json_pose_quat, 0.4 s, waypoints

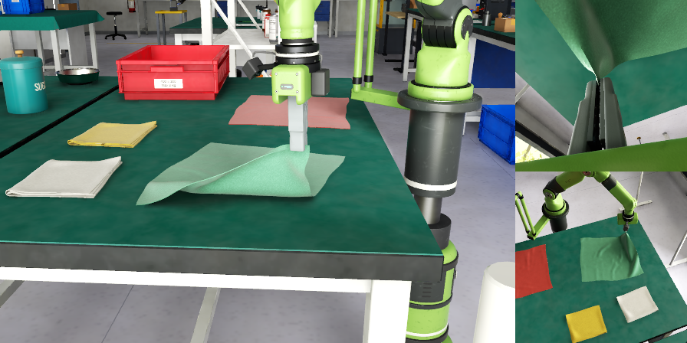R 453 39 88, -2 3 -100, -87 -50 0, 2. Camera 1013 595 340, -61 -72 -34, -76 65 -1
{"arm": {"position": [0.453, 0.039, 0.088], "rotation": [0.010, -0.865, 0.501, 0.015], "gripper": 0.002}}

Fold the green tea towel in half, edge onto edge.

{"arm": {"position": [0.372, -0.017, 0.110], "rotation": [-0.001, -0.871, 0.492, 0.002], "gripper": 0.003}}
